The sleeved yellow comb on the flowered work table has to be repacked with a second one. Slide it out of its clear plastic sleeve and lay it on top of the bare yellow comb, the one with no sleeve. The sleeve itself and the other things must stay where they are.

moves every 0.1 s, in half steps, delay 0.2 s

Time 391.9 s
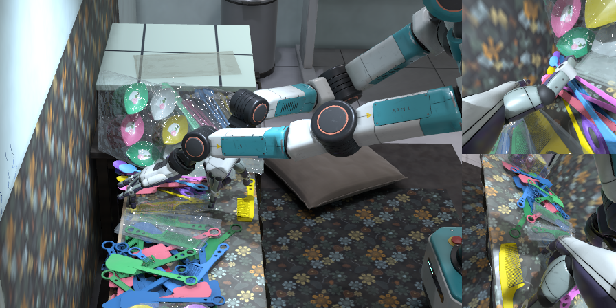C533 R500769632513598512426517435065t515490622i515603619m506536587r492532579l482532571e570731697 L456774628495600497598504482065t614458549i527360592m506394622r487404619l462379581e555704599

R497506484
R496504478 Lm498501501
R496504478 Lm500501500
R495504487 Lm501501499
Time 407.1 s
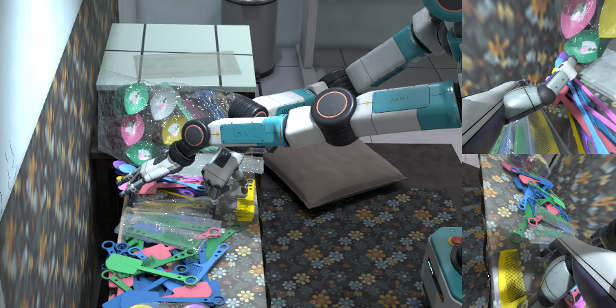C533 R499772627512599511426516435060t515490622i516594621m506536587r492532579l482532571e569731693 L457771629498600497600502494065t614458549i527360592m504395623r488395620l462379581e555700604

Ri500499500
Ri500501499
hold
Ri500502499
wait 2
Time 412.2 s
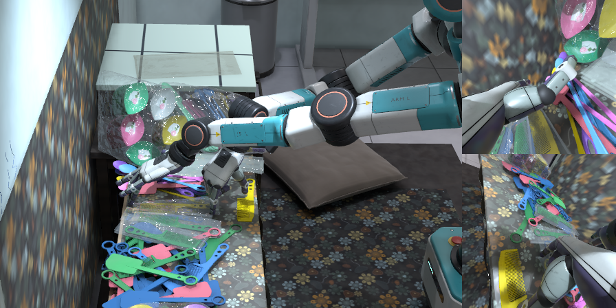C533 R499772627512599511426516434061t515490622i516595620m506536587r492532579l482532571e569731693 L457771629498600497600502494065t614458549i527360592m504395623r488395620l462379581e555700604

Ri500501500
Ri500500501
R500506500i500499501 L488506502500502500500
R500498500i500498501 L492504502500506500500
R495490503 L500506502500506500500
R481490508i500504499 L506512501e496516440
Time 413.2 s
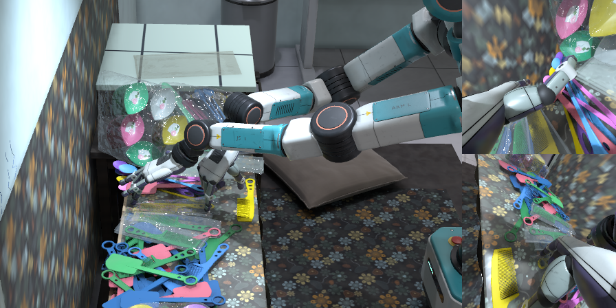C533 R496770629513598512426517435063t515490622i516599620m506536587r492532579l482532571e568729693 L459772629498600496600502491065t614458549i527360592m504395623r488395620l462379581e554704594

hold
hold
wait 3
L492506500
hold
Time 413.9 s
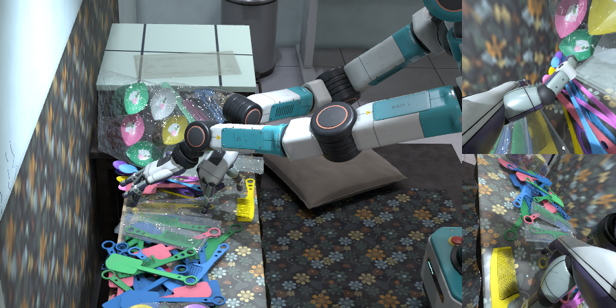C533 R496771629513598512426517435065t515490622i516603619m506536587r492532579l482532571e568729693 L459772629498600497600502491065t614458549i527360592m504395623r488395620l462379581e554704594

hold
hold
R498508500 L496510503
R498512500 L496516503
R498512500 L496516501
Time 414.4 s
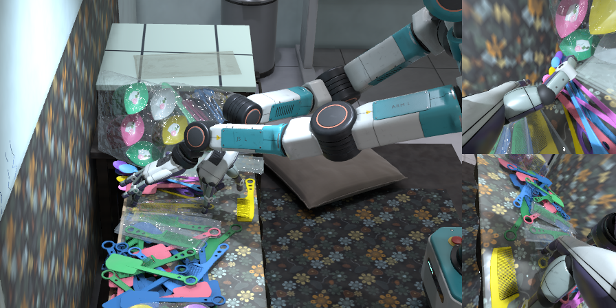C533 R496771629513598512426517435065t515490622i516603619m506536587r492532579l482532571e568729693 L458773629498600497600502491065t614458549i527360592m504395623r488395620l462379581e554703595

R500512500 L496514501
L494514501
Ri500501500
hold
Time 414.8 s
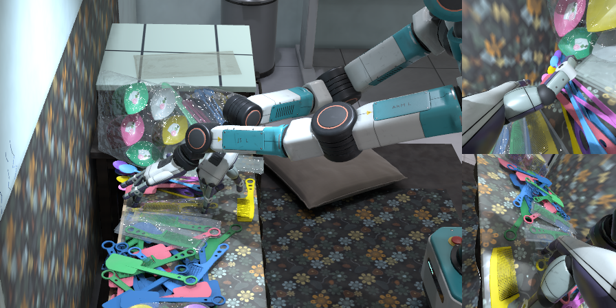C533 R496772629512599511426517434065t515490622i516603619m506536587r492532579l482532571e568730693 L459774629497600497600503491066t614458549i527360592m504394623r488395620l462379581e555704595

L496512501
hold
hold
Lr499493497
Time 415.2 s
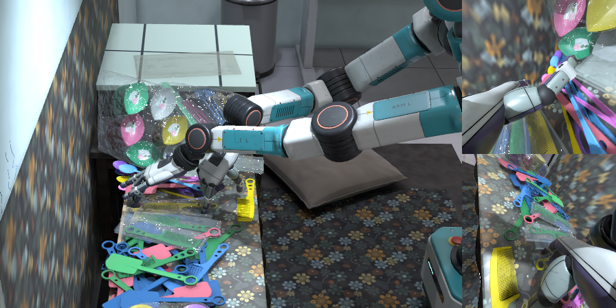C533 R496772629512599511426516434065t515490622i515603619m506536587r492532579l482532571e568730693 L459774629497600497600503491066t614458549i527360592m504394623r488395620l462379581e555704595

Lr498495497
hold
Lr499502500
Lr501508502
Lr501510503
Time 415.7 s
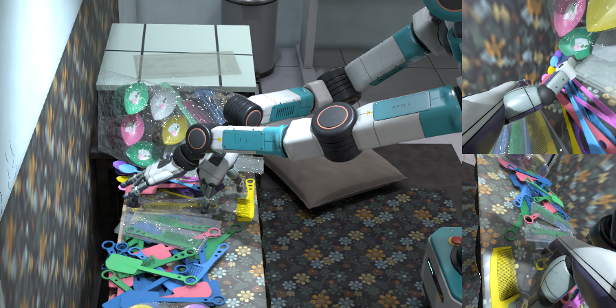C533 R496772629512599511426516434065t515490622i515603618m506536587r492532579l482532571e568730693 L459774629497600497600503491066t614458549i527360592m504394623r486390617l462379581e555704595

Lr501509502
Lr500507501
Lr500506500
Lr500506500
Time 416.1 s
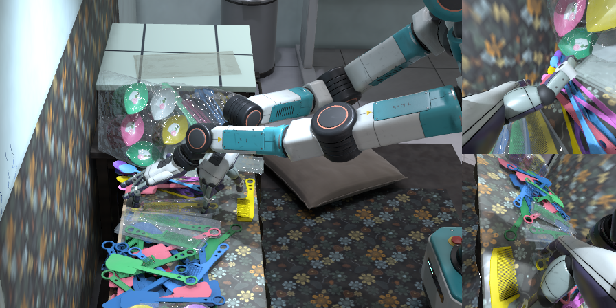C533 R496772629512599511426516434065t515490622i515603618m506536587r492532579l482532571e568730693 L459774629497600497600503491066t614458549i527360592m504394623r487398620l462379581e555704595

Lr500506500
Lr500505499
Lr500506499
Ri501500500 Lr500519500
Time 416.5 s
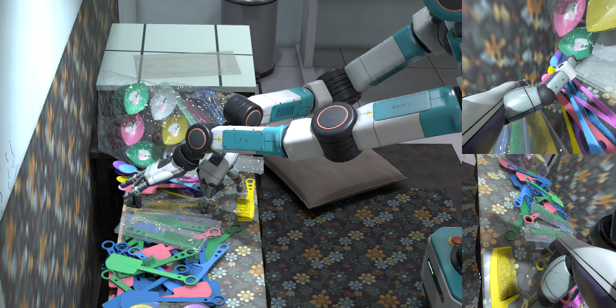C533 R496772629512599511426516434065t515490622i515603618m506536587r492532579l482532571e568730693 L459774629497600497600503491066t614458549i527360592m504394623r487406620l462379581e555704595

Lr500515501
Lr500514500
Lr500515499
Lr500513499
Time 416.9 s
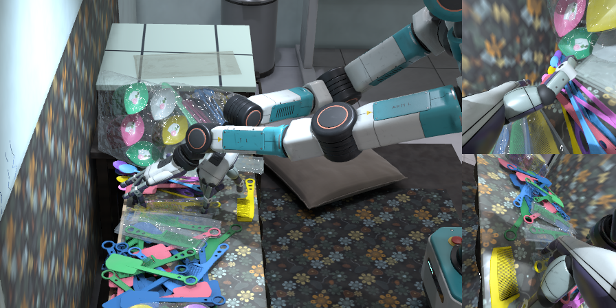C533 R496772629512599511426516434065t515490622i515604618m506536587r492532579l482532571e568730693 L459774629497600497600503491065t614458549i527360592m504395623r487418620l462379581e555704595

Lr501508499
Lr501505499
Lr501504499
Lr500503500
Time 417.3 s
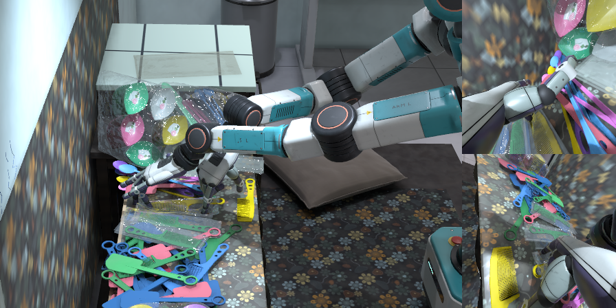C533 R496772629512599511426516435065t515490622i516604618m506536587r492532579l482532571e568730693 L459774629497600496600503491065t614458549i527360592m504395623r487434619l462379581e555704595

hold
Lr499500500
Lr500499500
hold
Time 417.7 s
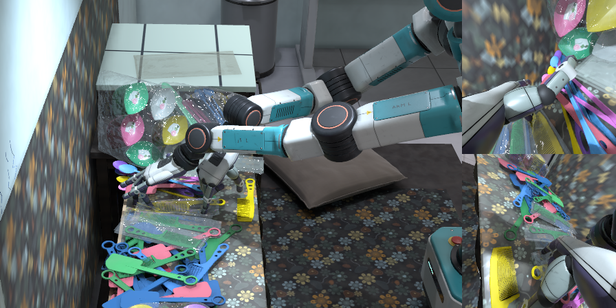C533 R496772629512599511426516435065t515490622i516604618m506536587r492532579l482532571e568730693 L459774629497600496600503491065t614458549i527360592m504395623r488436619l462379581e555704595

hold
Ri500499500 Lr500499500
Ri500498500
Ri500497501 Lr500499501
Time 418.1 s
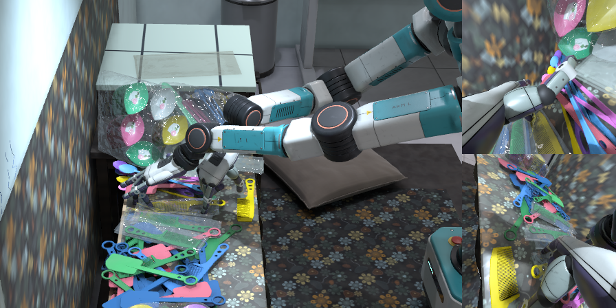C533 R496772629512599511426516435065t515490622i516604618m506536587r492532579l482532571e568730693 L459774629497600496600503491065t614458549i527360592m504395623r488435619l462379581e555704595

Ri500496501 Lr499499501
Ri501494502
Ri501493502 Lr499498501
Ri501493502 Lr500498500
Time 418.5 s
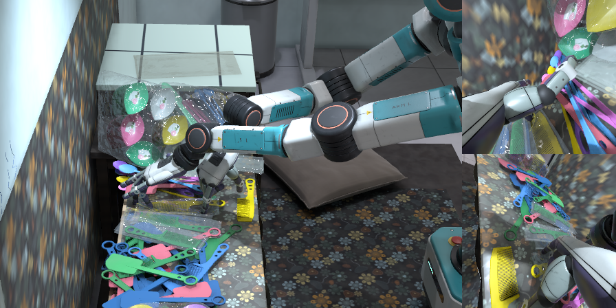C533 R496772629512599511426516434065t515490622i515603618m506536587r492532579l482532571e568730693 L459774629497600496600503491065t614458549i527360592m504395623r487435620l462379581e555704595

Ri501493502 Lr501498500
Ri501492502
Ri501492502 Lr502499500
hold
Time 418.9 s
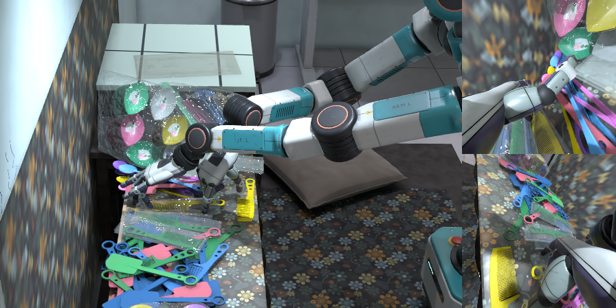C533 R496772629512599511426516435063t515490622i516599619m506536587r492532579l482532571e568730693 L459774629497600496600503491065t614458549i527360592m504395623r487434619l462379581e555704595

Ri501493502 Lr501500500
Lr499500500
Ri501494501 Lr497501500
Lr496501500
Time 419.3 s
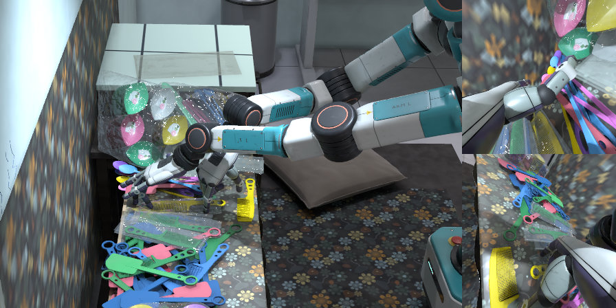C533 R496772629512599511426516435061t515490622i516596620m506536587r492532579l482532571e568730693 L459774629497600496600503491065t614458549i527360592m504395623r489434619l462379581e555704595

hold
Ri501496501 Lr500500501
Lr502500500
hold
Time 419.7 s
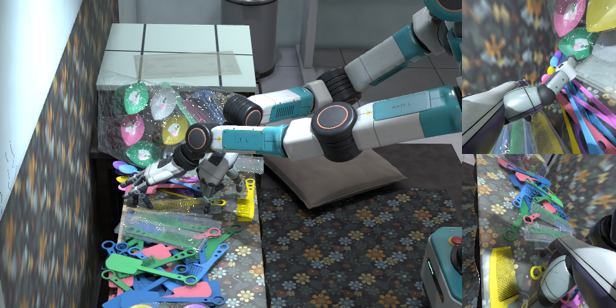C533 R496772629512599511426516435060t515490622i516594621m506536587r492532579l482532571e568730693 L459774629497600496600503491065t614458549i527360592m504395623r485435619l462379581e555704595

Ri501497501
hold
Ri501498500
hold
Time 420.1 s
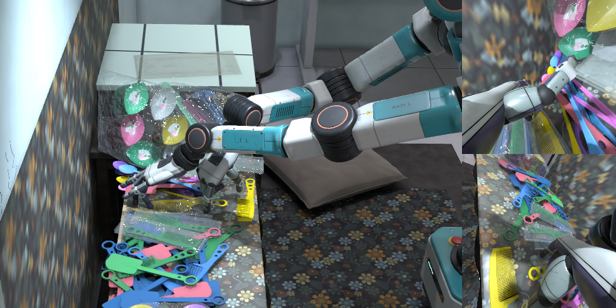C533 R496772629512599511426516435060t515490622i516594621m506536587r492532579l482532571e568730693 L459774629497600496600503491065t614458549i527360592m504395623r487435619l462379581e555704595

Ri501499500
Ri501499500
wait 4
Ri500498501
Ri500497501
hold
hold
hold
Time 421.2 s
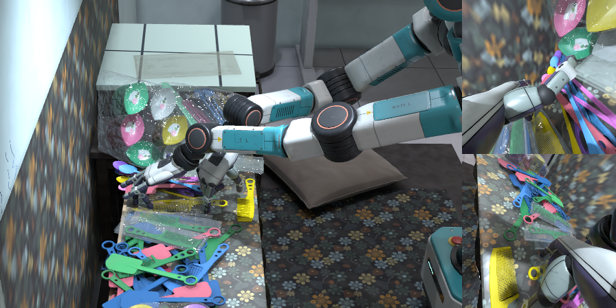C533 R496772629512599511426516434060t515490622i516594621m506536587r492532579l482532571e568730693 L459774629497600496600503491065t614458549i527360592m504395623r487435619l462379581e555704595

hold
Ri501498500
hold
hold
Ri501498501
Ri501497501
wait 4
L494504501
L494496501
L494486501
L494482501
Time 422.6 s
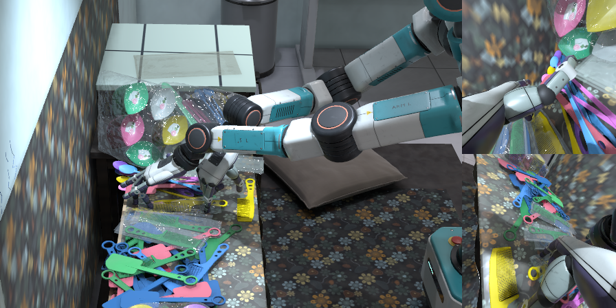C533 R496772629512599511426516435060t515490622i516594621m506536587r492532579l482532571e568730693 L459774629497600496600503491065t614458549i527360592m504395623r487435619l462379581e555704595

L496490501
hold
L494506501
Ri501498500
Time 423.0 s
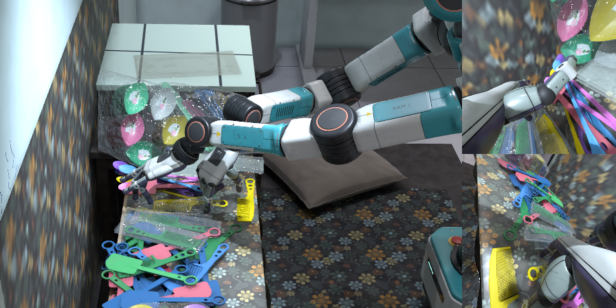C533 R496772629512599511426516435060t515490622i516594621m506536587r492532579l482532571e568730693 L459770629498600497600502491065t614458549i527360592m504395623r487435619l462379581e554703591

hold
hold
Ri501498501
Ri501497501
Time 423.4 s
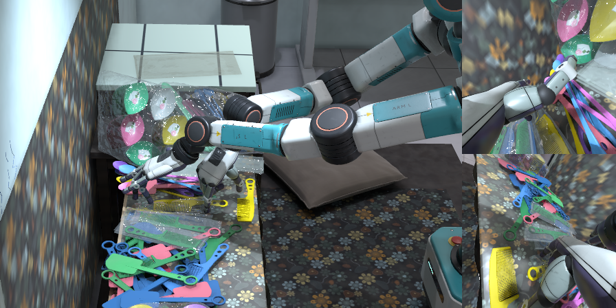C533 R496772629512599511426516435060t515490622i516594621m506536587r492532579l482532571e568730693 L459770629498600497600502491065t614458549i527360592m504395623r487435619l462379581e554703591

hold
Lr500493500
Ri501497501 Lr501485501
Lr501480502
Lr501485501
Lr500489501
Lr500491500
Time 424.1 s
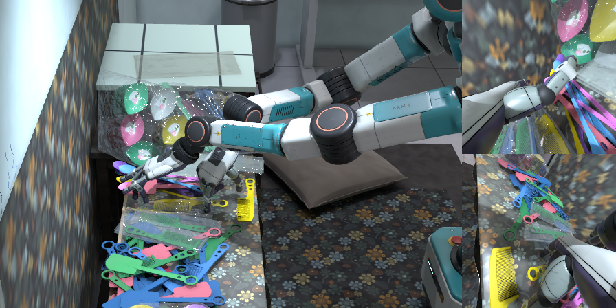C533 R496772629512599511426516435060t515490622i516594621m506536587r492532579l482532571e568730693 L459770629498600497600502491065t614458549i527360592m504395623r488421620l462379581e554703591

Ri500498500 Lr500493500
Ri500499500 Lr500493500
Lr500494500
Lr500494500
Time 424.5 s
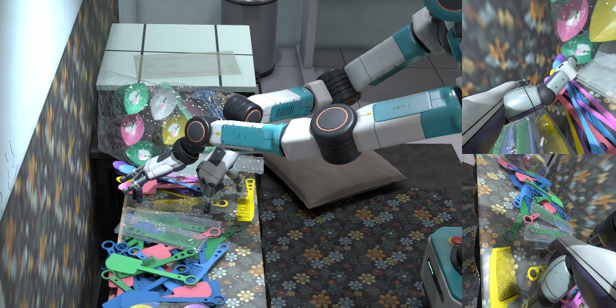C533 R496772629512599511426516435060t515490622i516594621m506536587r492532579l482532571e568730693 L459770629498600497600502491065t614458549i527360592m504395623r488408621l462379581e554703591

Lr500493499
Ri501499500 Lr499493498
hold
hold
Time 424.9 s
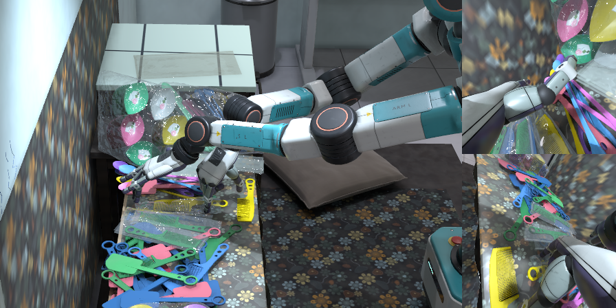C533 R496772629512599511426516434060t515490622i516594621m506536587r492532579l482532571e568730693 L459770629498600497600502491065t614458549i527360592m504395623r488400621l462379581e554703591

Lr500499500
hold
hold
hold
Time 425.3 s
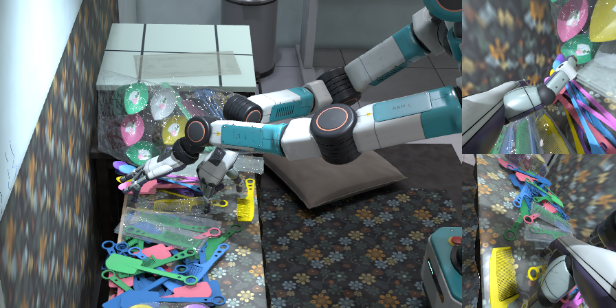C533 R496772629512599511426516435060t515490622i516594620m506536587r492532579l482532571e568730693 L459770629498600497600502491065t614458549i527360592m504395623r487394619l462379581e554703591

Ri500498501
hold
Ri500497501
hold
Ri501498500
Ri501499500
hold
Ri501499500
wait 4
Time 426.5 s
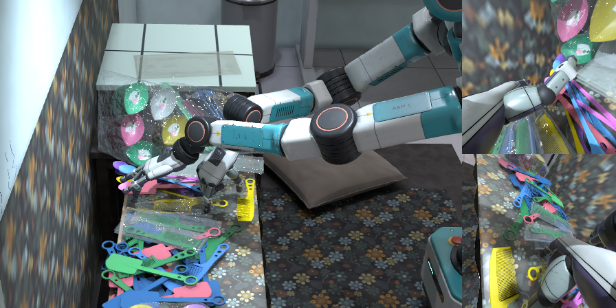C533 R496772629512599511426516435060t515490622i516594621m506536587r492532579l482532571e568730693 L459770629498600497600502491065t614458549i527360592m504395623r487394620l462379581e554703591

Ri501498501
hold
Ri501497501
hold
hold
hold
Ri500498500
hold
Ri500499500
hold
Ri501498501
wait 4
Ri501499500
Ri501500500
hold
hold
hold
Ri500501500
hold
hold
hold
Ri501502499
hold
Ri501503499
hold
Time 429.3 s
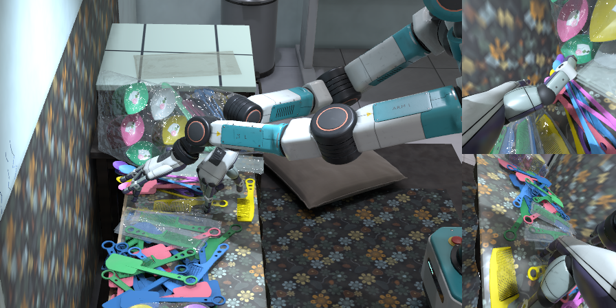C533 R496772629512599511426516434061t515490622i516595621m506536587r492532579l482532571e568730693 L459770629498600497600502491065t614458549i527360592m504395623r487394620l462379581e554703591

Ri501502500
Ri501501500
hold
Ri501500500
hold
R500512500i500499500
hold
Ri500498501
hold
Ri500497501
hold
Ri501498500
hold
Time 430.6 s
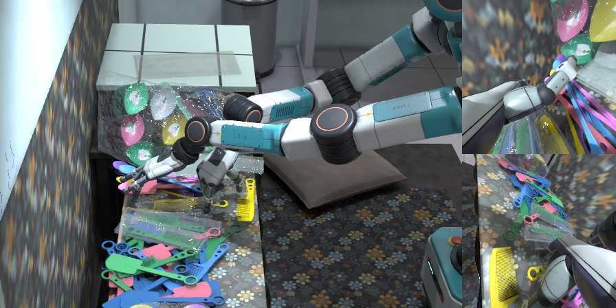C533 R496772629512599511426516434060t515490622i516594621m506536587r492532579l482532571e568730693 L459770629498600497600502491065t614458549i527360592m504395623r487394620l462379581e554703591

hold
hold
hold
hold
Ri501497501
hold
Ri501496501
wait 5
Ri500497501
hold
hold
hold
Ri500498500
Ri501499500
R500508502 L500506500
R500498502i501500500 L510510498
R502486502 L518514496
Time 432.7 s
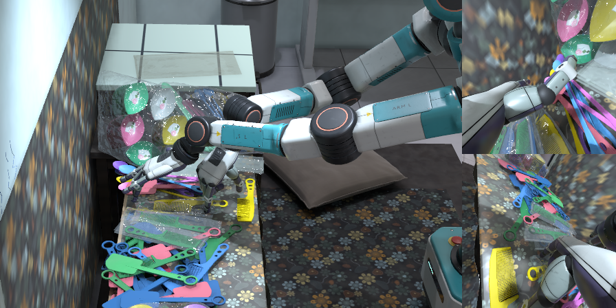C533 R496772629512599511426516434060t515490622i516594621m506536587r492532579l482532571e568730693 L459770629498600497600502491065t614458549i527360592m504395623r487394620l462379581e554703591

R503476505i500504499 L514520497
R506480511i499508498 L508524498
R510496518i499508498 L502524502
R513506524i499506498 L496518501
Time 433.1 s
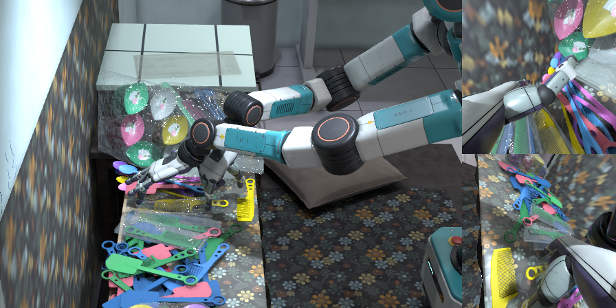C533 R497768630512599512426517435060t515490622i517594621m506536587r492532579l482532571e568729694 L462771629497600497600502491065t614458549i527360592m504395623r487394620l462379581e555706585

R513508526i500503499 L492512500
R513510526 L487512498
R513510526 L481510498
R511508522 L477510496
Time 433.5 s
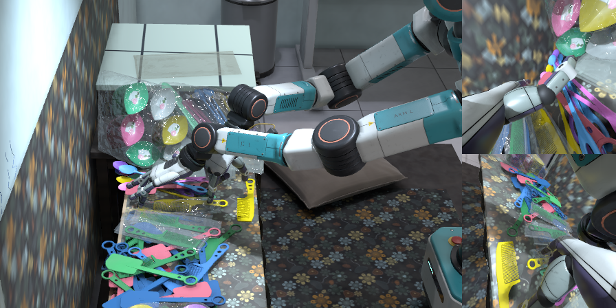C533 R500767635512599512426517435065t515490622i516603618m506536587r492532579l482532571e570730699 L462774629497600497600503491065t614458549i527360592m504395623r487394620l462379581e555707586

L475510497
R498506502 L479510496
hold
L492510500
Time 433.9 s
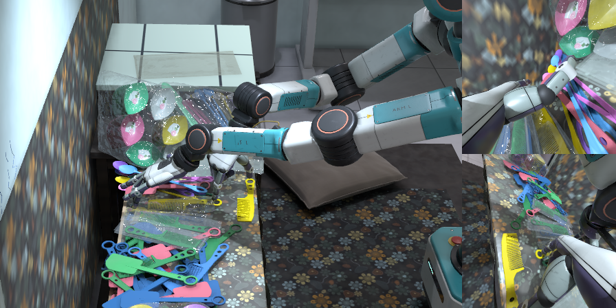C533 R502768639513599512426517435065t515490622i516604618m506536587r492532579l482532571e572731703 L458774628497600497600503491065t614458549i527360592m504395623r487394620l462379581e555704594

hold
hold
hold
hold
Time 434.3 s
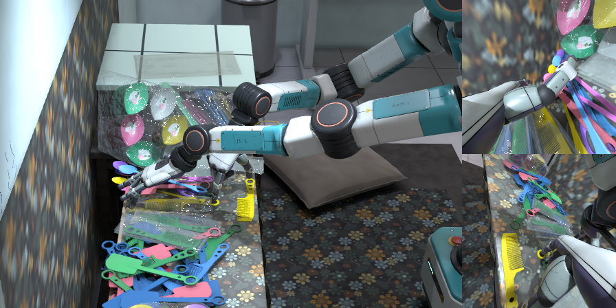C533 R502768639513598512426517435065t515490622i516604618m506536587r492532579l482532571e572731703 L458774628497600497600503491065t614458549i527360592m504394623r487394620l462379581e555703597

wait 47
R498508502 L494512499
R497514505 L494514499
R497518505
R498518502
R498516500
